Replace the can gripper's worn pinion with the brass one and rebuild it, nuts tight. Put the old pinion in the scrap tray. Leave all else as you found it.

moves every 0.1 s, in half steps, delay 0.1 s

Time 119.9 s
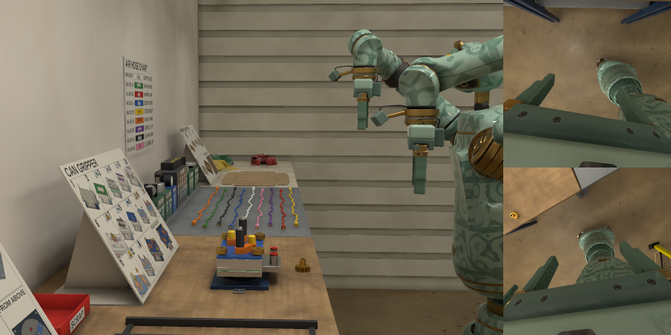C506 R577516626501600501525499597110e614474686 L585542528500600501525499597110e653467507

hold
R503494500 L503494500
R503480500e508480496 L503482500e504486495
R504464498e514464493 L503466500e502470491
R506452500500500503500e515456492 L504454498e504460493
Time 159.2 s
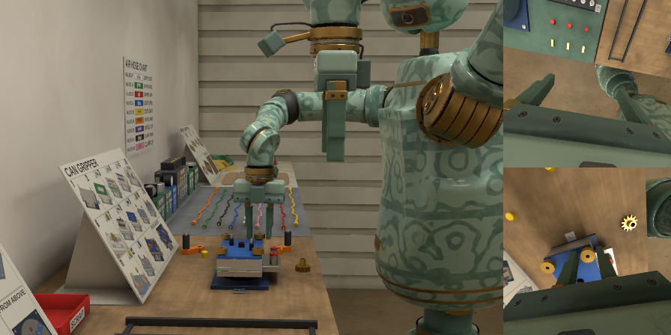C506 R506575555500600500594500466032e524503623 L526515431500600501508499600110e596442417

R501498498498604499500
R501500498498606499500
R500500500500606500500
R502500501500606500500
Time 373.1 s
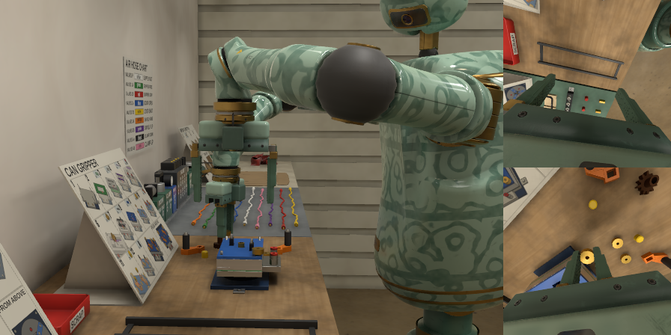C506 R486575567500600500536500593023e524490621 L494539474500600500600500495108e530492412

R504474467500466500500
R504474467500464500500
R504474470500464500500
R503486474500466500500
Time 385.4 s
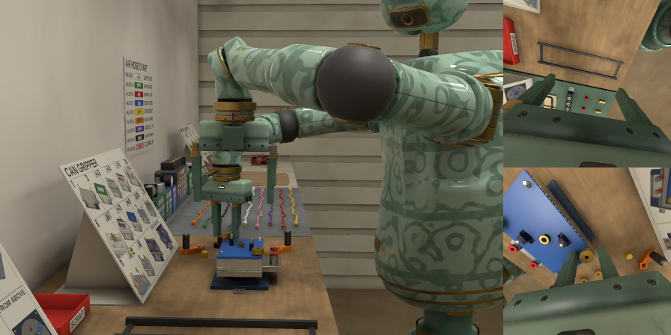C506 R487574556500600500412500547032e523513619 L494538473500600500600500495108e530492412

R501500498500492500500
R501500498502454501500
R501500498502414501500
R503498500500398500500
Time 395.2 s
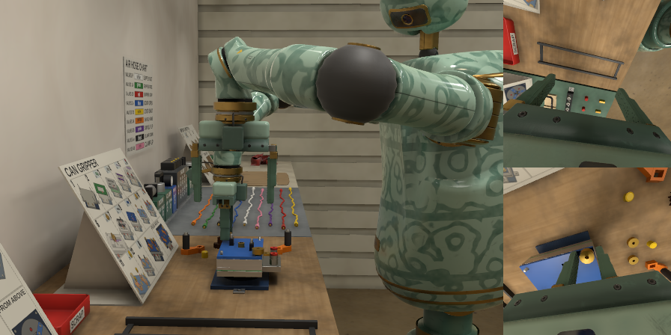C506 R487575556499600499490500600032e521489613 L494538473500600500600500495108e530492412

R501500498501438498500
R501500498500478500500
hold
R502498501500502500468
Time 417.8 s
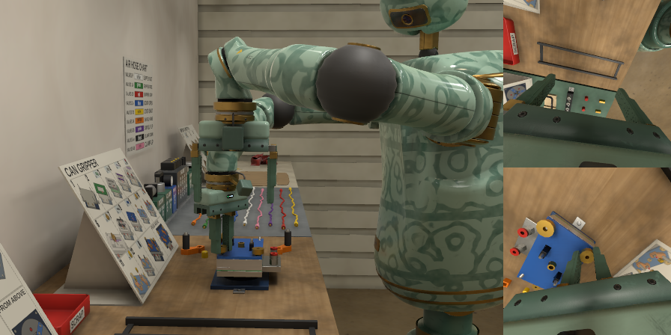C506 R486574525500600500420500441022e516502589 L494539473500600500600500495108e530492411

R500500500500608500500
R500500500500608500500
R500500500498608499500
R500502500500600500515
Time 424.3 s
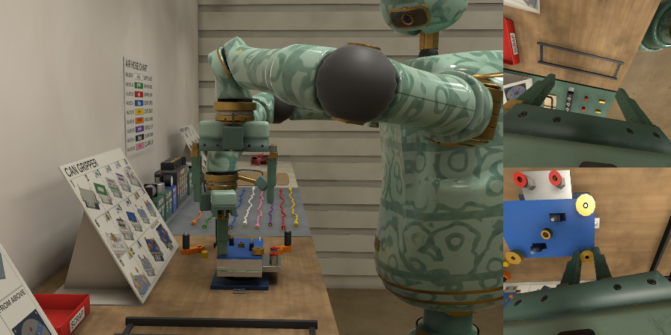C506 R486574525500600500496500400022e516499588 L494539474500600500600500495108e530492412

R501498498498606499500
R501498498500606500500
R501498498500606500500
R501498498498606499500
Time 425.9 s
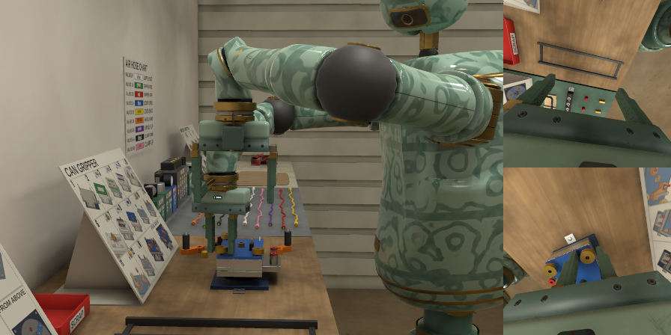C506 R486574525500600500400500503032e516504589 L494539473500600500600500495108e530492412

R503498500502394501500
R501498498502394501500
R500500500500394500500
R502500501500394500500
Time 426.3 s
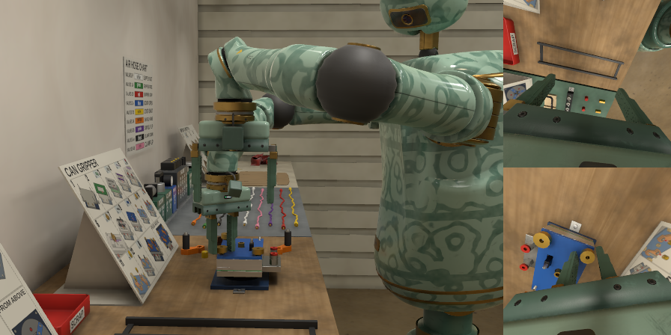C506 R486574525500600500429500430032e516501588 L494539473500600500600500495108e530492412

R503498500500394500500
R502498501500394500500
R502498501499394502500
R502498501499394502500
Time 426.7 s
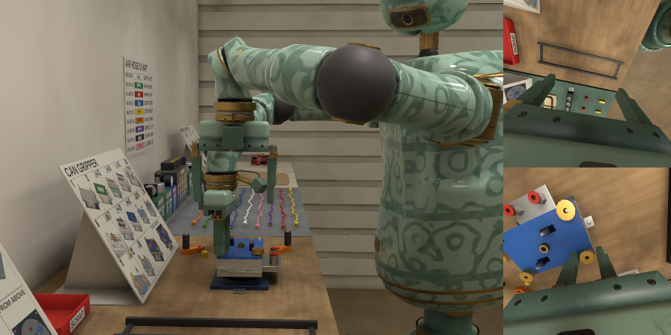C506 R486574525500600500502500400032e516498588 L494539473500600500600500495108e530492412

R499498502502394501500
R500498500502394501500
R502500501500394500500
R502500501500394500500
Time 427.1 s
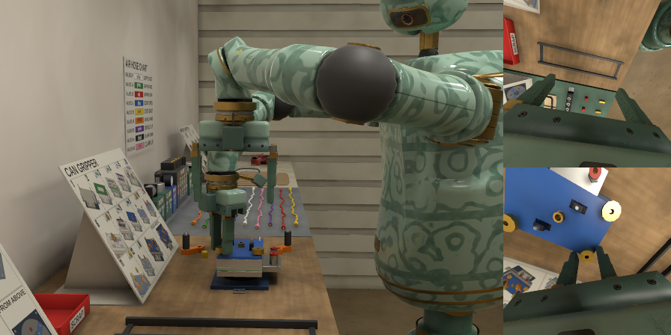C506 R486574525500600500574500433032e516496587 L494539473500600500600500495108e530492412

R499498502500394500500
R500498500500396500500
R500498500499396502500
R500500500500394500500
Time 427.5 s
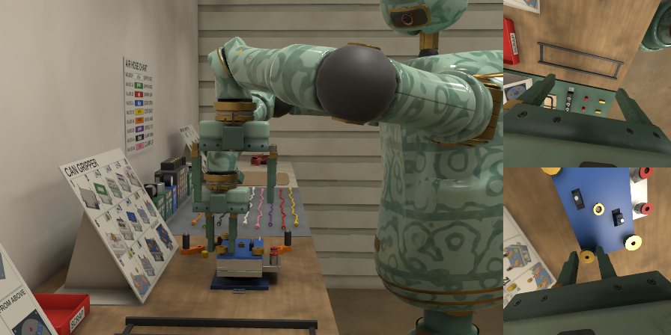C506 R486574525500600500600500507032e516494586 L494539473500600500600500495108e530492412

R502500501502392501500
R500498500502394501500
R500498500500394500500
R500500500500394500500
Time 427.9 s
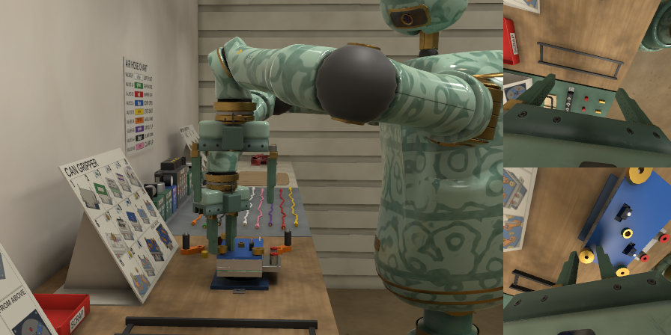C506 R486574525500600500564500577032e516493586 L494539473500600500600500495108e530492412

R500500500500394500500
R501500498500394500500
R503500500502394501500
R502498501502402501500
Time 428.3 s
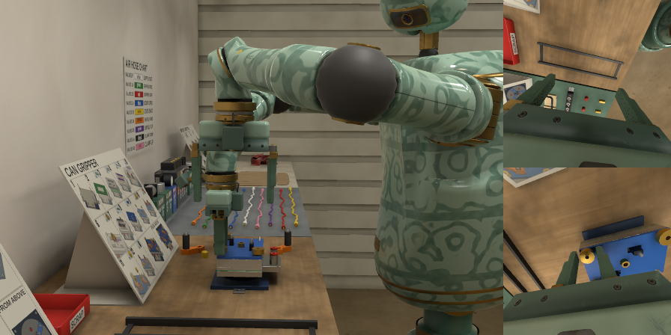C506 R486574525500600500488500599032e516492585 L494539473500600500600500495108e530492412

R500498500500440500500
R500498500500480500500
hold
R502500501500500500468
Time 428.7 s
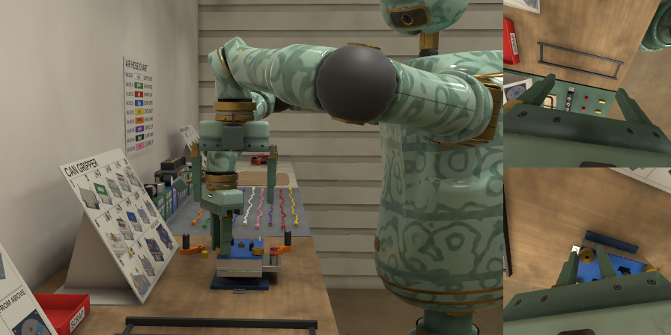C506 R486574525500600500452500588032e516491585 L494539473500600500600500495108e530492412

hold
hold
hold
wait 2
R500500500500546500500
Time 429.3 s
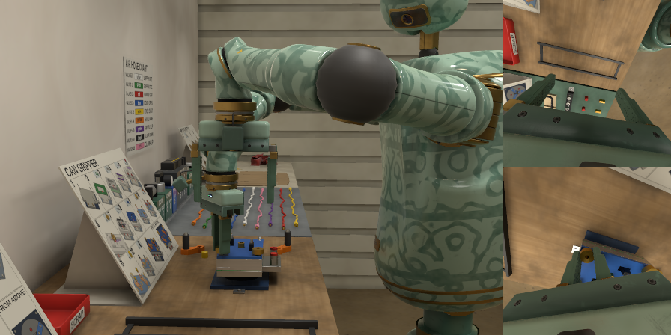C506 R486574525500600500452500588022e516491585 L494539473500600500600500495108e530492411

R500500500500590500500
R502500501500604500500
R502500501500606500500
R502498501498606499500
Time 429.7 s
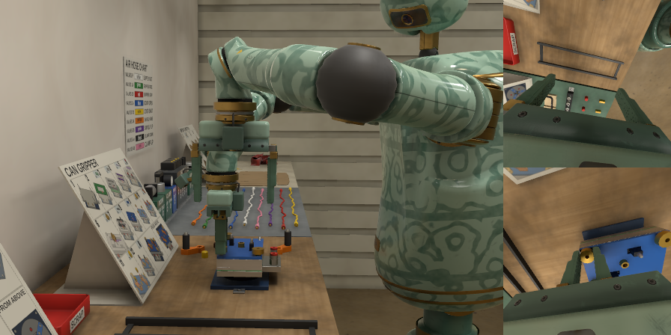C506 R486574525500600500524500597022e516492585 L494539473500600500600500495108e530492412

R502498501498606499500
R502498501498606499500
R502498501498606499500
R502498501500606500500e499512507
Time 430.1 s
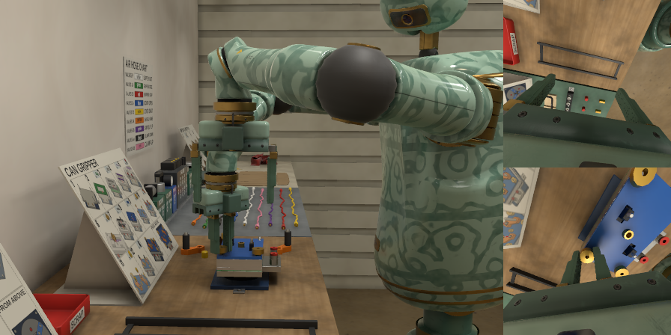C506 R486574525500600500587500549022e516493586 L494539473500600500600500496108e530492411

R502498501500606500500
R503498500500606500500
R503498500497606500500
R503498500497606500500
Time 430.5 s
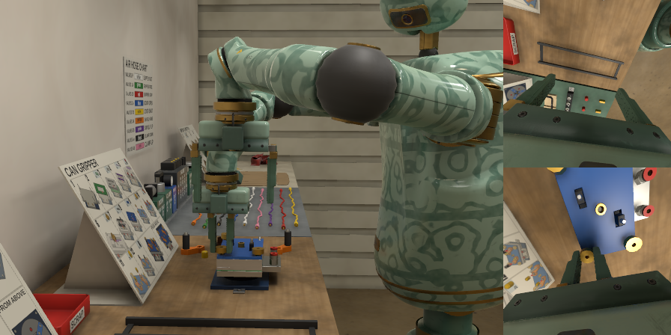C506 R486574525500600500596500471022e516496587 L493539473500600500600500495108e530492412

R503498500500606500500
R503498500500606500500
R503498500498606499500
R503498500498606499500
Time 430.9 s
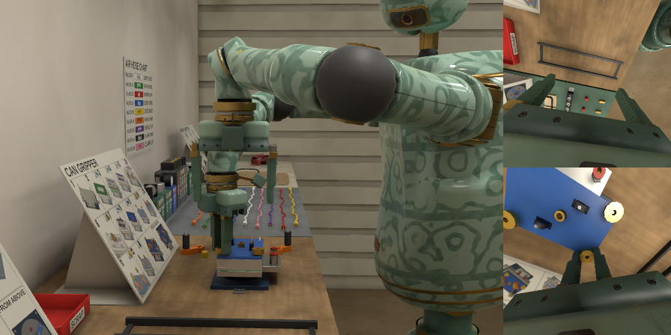C506 R486574525500600500545500411022e516497587 L493539473500600500600500495108e530492412

R501498498498606499500
R501498498498606499500
R503498497498606499500
R501498498498606499500
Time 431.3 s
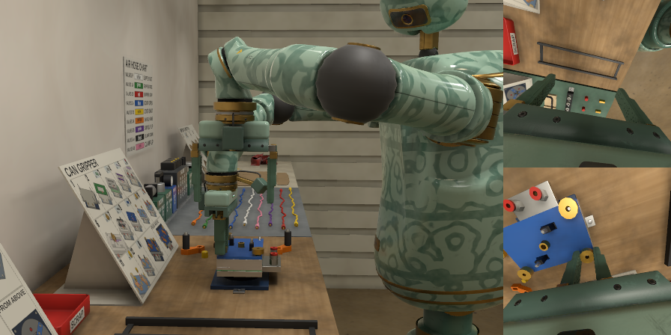C506 R486574525500600501466501406022e516500588 L494539474500600500600500495108e530492412

R501498498498606499500
R501498498497606500500
R501498498497606500500
R501498498497606500500
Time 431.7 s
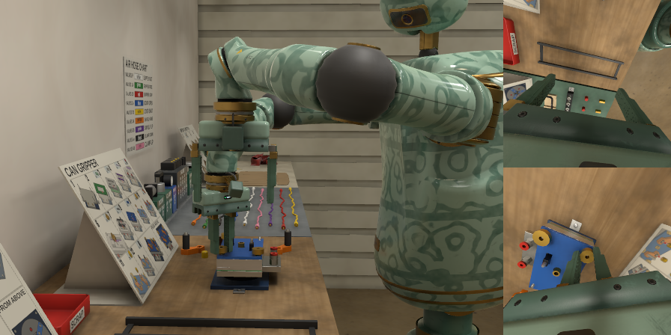C506 R486574525500600501409500459022e516502588 L493539474500600500600500495108e530492412

R501498498497606500500
R501498498497606500500
R501498498498600499515
R501498498498562499510
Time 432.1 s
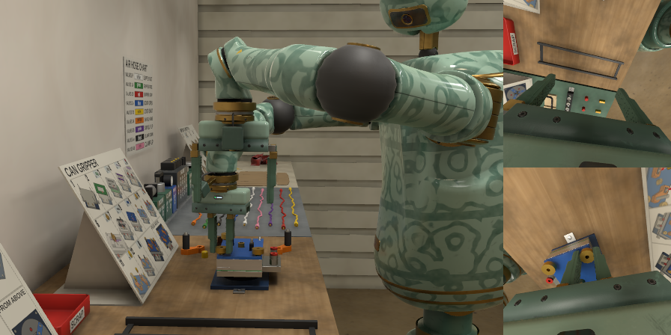C506 R486574525500600500407500537036e516506589 L494538474500600500600500495108e530492412

hold
hold
R502500501500492500500
R502500501500454500500
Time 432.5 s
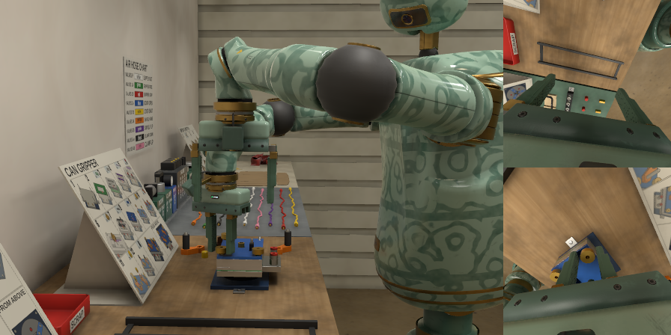C506 R486574525501600500410501543032e516506589 L494539473500600500600500495108e530492411

R500500500500414503500
R501498498500398503500
R503498500500394500500
R502498501500394500500
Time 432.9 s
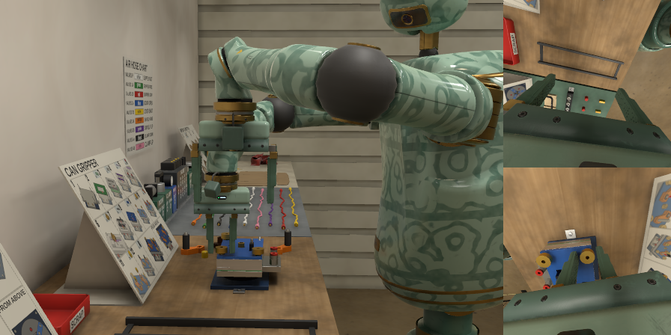C506 R486574525500600500404500473032e516503589 L494539473500600500600500495108e530492412

R502500501500394500500
R503500500500394500500
R502498501502394501500
R500498500502394501500
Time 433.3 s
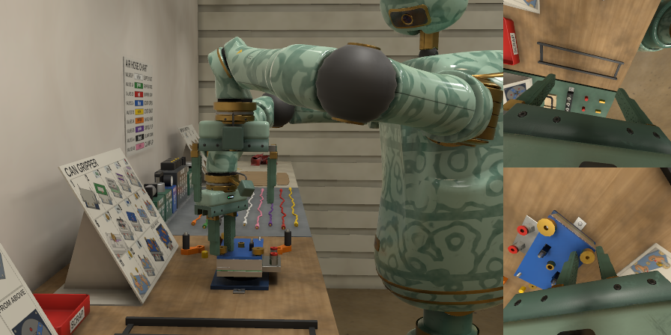C506 R486574525500600500453500412032e516500588 L494539473500600500600500495108e530492412

R502498501500394500500
R502498501500394500500
R502500501500394500500
R500500500499394502500
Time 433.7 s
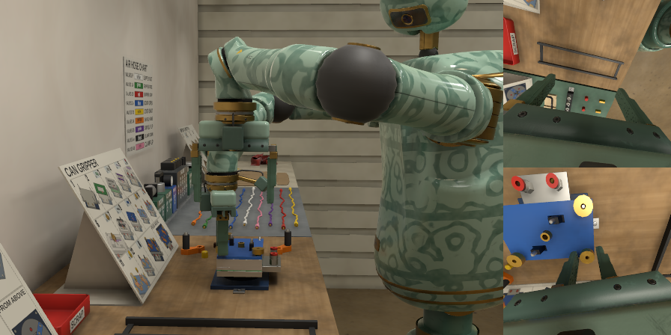C506 R486575525500600500532500405032e516497587 L494539474500600500600500495108e530492412

R500498500499394502500
R500498503500394500500
R500498500500394500500
R500498500502394501500
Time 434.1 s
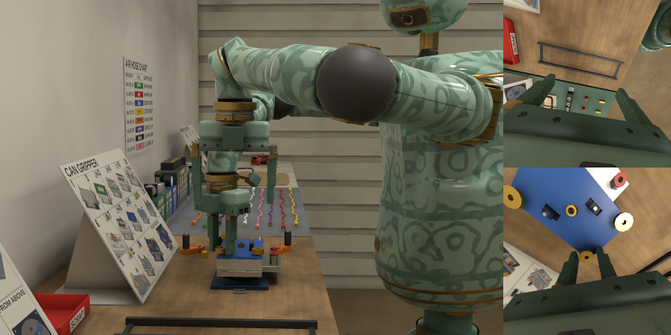C506 R486574525500600500591500458032e516495587 L494539473500600500600500495108e530492412

R500498500502394501500
R500500500500396500500
R502500501500394500500
R502500501500394500500
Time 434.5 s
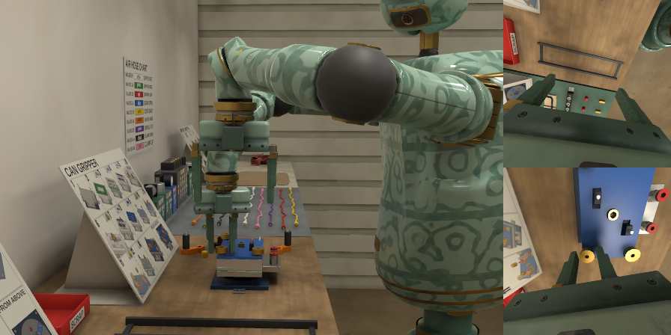C506 R486575525500600500593500536032e516494586 L494539473500600500600500495108e530492412

R500498500500394500500
R500498500500394500500
R500498500502394501500
R500500500502394501500
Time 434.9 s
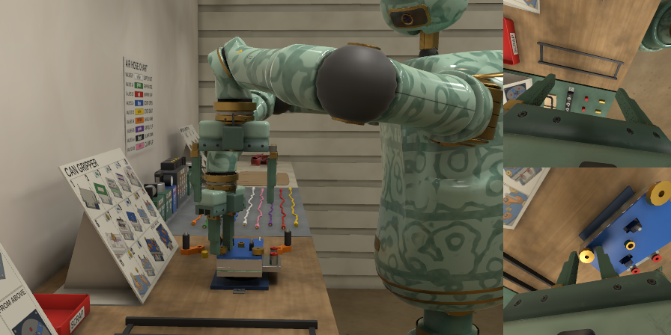C506 R486574525500600500538500592032e516492585 L494539473500600500600500495108e530492412

R500500500500394500500
R500500500500394500500
R502500501500400500500
R503498500500438500500
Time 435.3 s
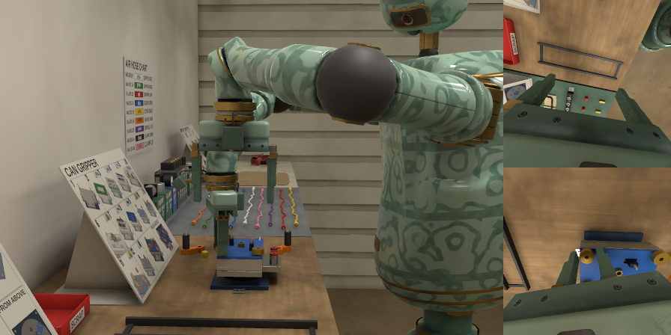C506 R486575525500600500461500592032e516492585 L494539473500600500600500495108e530492412

hold
hold
R500500500500500500468
hold
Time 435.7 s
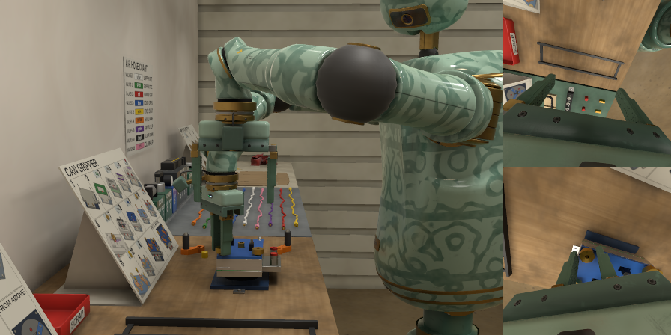C506 R486575525500600500452500588023e516492585 L494539473500600500600500495108e530492412

hold
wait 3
R502500501500546500500
R502500501500592500500
R502500501500606500500
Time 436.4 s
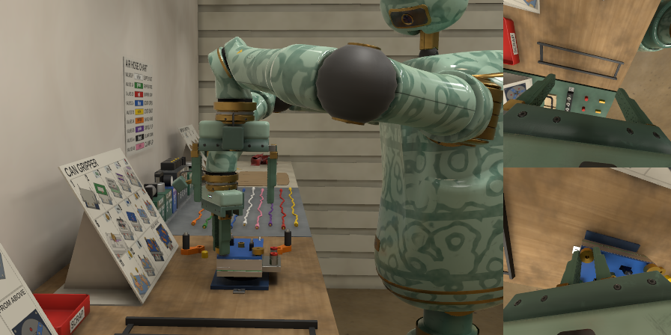C506 R486575525500600500475500597022e516492585 L494539473500600500600500495108e530492411

R502500501500606500500
R502498501500606500500
R502498501498606499500
R502498501498606499500
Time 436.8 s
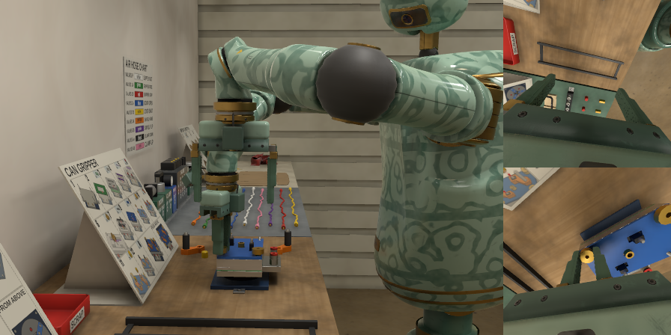C506 R486575525500600500552500585022e516493585 L494539473500600500600500495108e530492411

R502498501498606499500
R502498501498604499500
R502498501498604499500
R503498500500606500500e499512507
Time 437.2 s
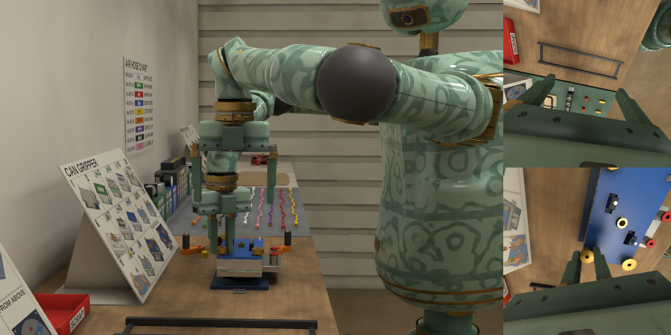C506 R486575525500600500598500521022e516494586 L494539473500600500600500496108e530492411

R503498500500608500500
R503498500500608500500
R503498500498606499500
R503498500498606499500
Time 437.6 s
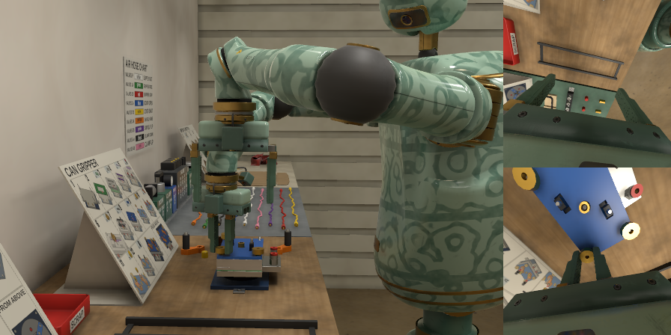C506 R486575525500600500582500443022e516496587 L493539473500600500600500495108e530492412

R503498500498606499500
R503498500498604499500
R503498500498604499500
R504498498498606499500
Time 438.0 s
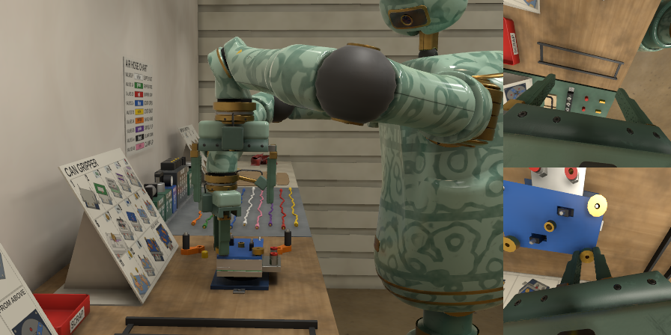C506 R486575525500600501516501401022e516498587 L493539473500600500600500495108e530492412

R503498497498606499500
R503498497498606499500
R501498498497606500500
R501498498497606500500
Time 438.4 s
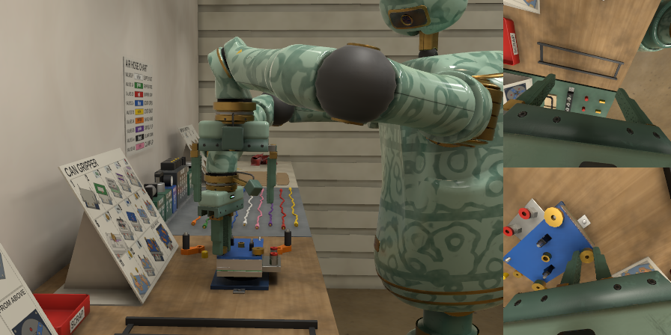C506 R486575525500600501439501420022e516501588 L493539474500600500600500495108e530492412

R501498498497606500500
R501498498497606500500
R501498498498606499500
R501498498498606499500
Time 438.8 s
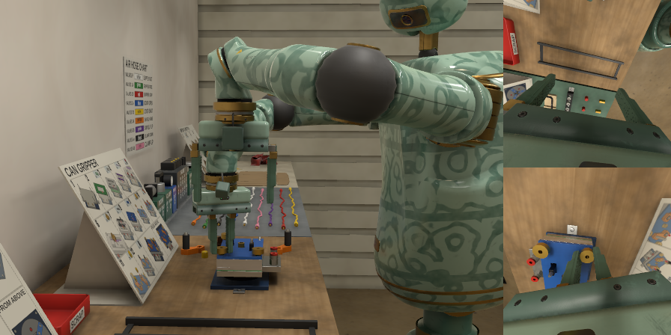C506 R486575525500600501401500489022e516504589 L493539474500600500600500495108e530492412

R501498498498598499515
R501498498499562502510
hold
R502500501498502499500
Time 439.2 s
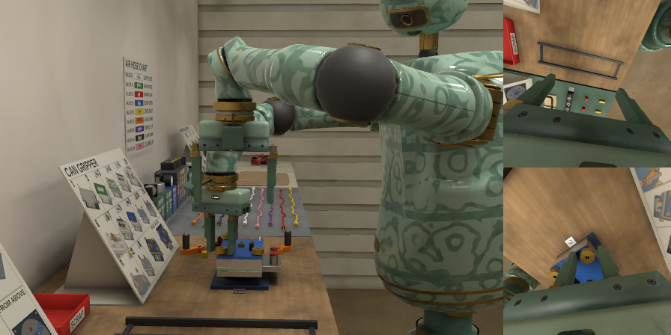C506 R486574525499600500411499545032e516506589 L494538473500600500600500496108e530492411

R502500501498492499500
R500500500500454500500
R500500500502414501500
R503498500500398500500
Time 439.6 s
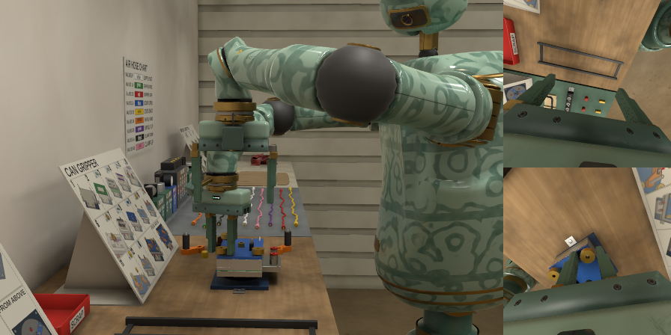C506 R486575525500600500403500522032e516505589 L494539473500600500600500495108e530492411

R503498500500396500500
R500498500502394501500
R502500501502394501500
R503498500500394500500
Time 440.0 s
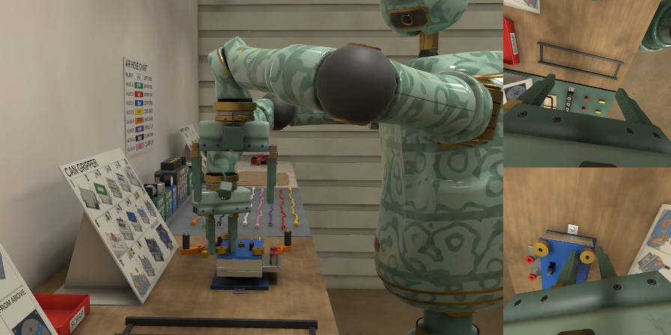C506 R486575525500600500416500446032e516501588 L494539474500600500600500495108e530492412

R503498500500394500500
R502500501500394500500
R502500501500394500500
R500498500499394502500
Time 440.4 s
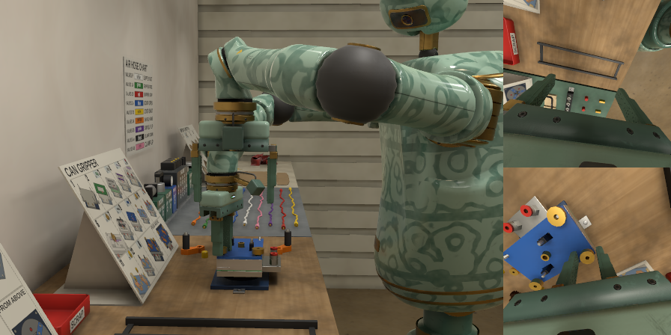C506 R486575525500600500482500402032e516498587 L494539473500600500600500495108e530492412

R502498501500394500500
R500498503500394500500
R499498502500394503500
R500500500500394500500
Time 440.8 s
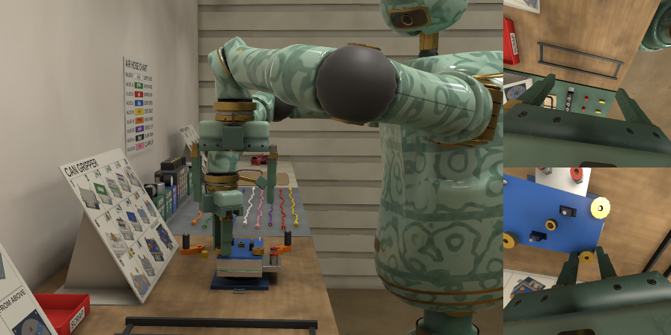C506 R486575525500600500559500419032e516496587 L494539473500600500600500495108e530492412

R500500500500394500500
R502498501500396500500
R502498501502396501500
R500498500500394500500
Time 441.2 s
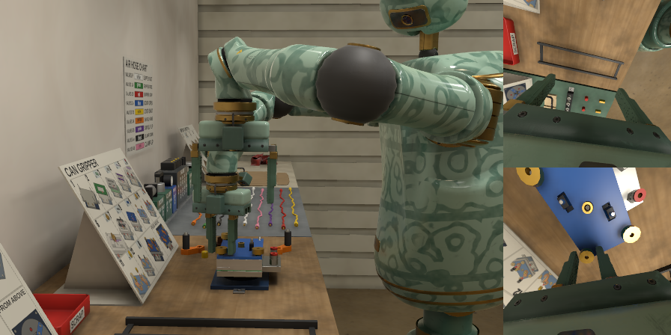C506 R486575525500600500599500486032e516494586 L494539473500600500600500495108e530492412

R500500500500394500500
R500500500500394500500
R500498500500394500500
R500498500499394502500
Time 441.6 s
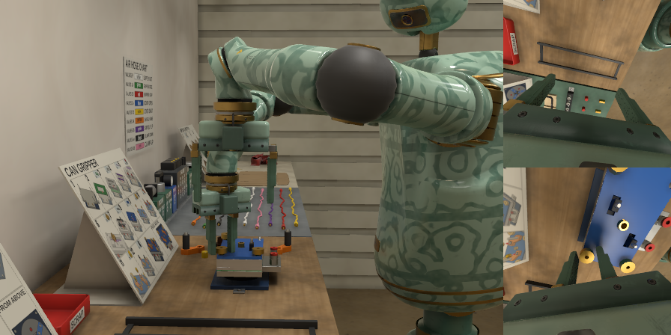C506 R486575525501600500578500563032e516493586 L494539473500600500600500495108e530492412

R500500500502394501500
R502500501502394501500
R500498500500394500500
R500498500500394500500
